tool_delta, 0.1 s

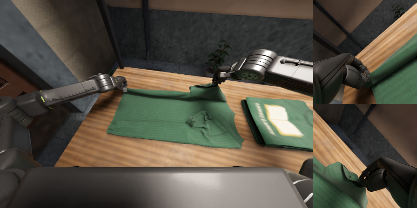R 293 370 374, 0 100 3, 5 -3 100, 0, tips 13 39 102, 19 47 105, 3 46 105, -10 42 102, -23 43 91. L -195 480 442, 2 99 16, -13 16 -98, 0, tips 14 -37 102, 18 -50 105, 3 -48 105, -10 -44 102, -23 -46 92. Base. Head 0 56. Camera 1361, 0 83 56, 100 0 0

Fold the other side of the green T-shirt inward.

R500496500500500497501t502508496i499491496m500497499r500500500l500500500 L499501500501500500500t500490496i500509497m500503499r500500500l500500500 B500500500
